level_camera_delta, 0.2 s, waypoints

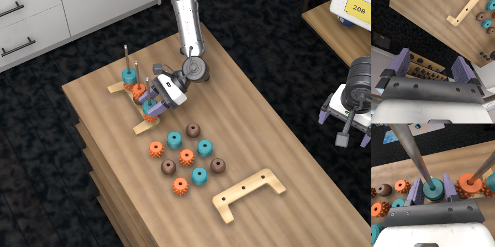R -105 1439 968, -79 42 -45, -49 0 87, 42. L 360 1131 706, 0 100 0, -81 0 58, 94. Camera 1516, 0 85 53, 100 0 0

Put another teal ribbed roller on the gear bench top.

R500479500500500500486 L500500500500500500500
